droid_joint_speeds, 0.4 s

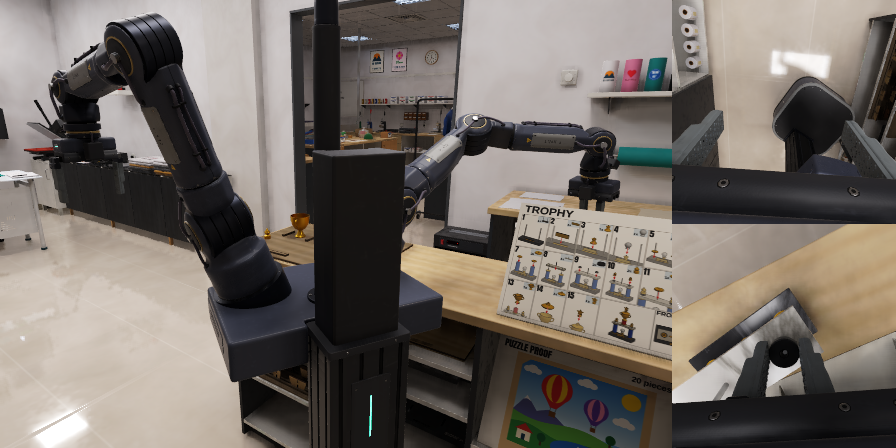R joints 77 43 -70 55 61 80 -48, -69 -784 1063, 3 -17 -98, -98 -18 0, 27. L joints 10 -11 -17 100 -21 81 4, 277 439 1184, 0 0 -100, 50 -86 0, 110. Torso joints 590. Base. Camera -768 320 1361, 88 -40 -27, -42 -91 0

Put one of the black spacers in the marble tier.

[-0.01, 0.04, 0.04, 0.07, 0.02, -0.09, -0.04, 1.00, 0.00, 0.00, 0.00, 0.00, 0.00, 0.00, 0.00, 0.00, 0.000, 0.000, 0.000, 0.000]
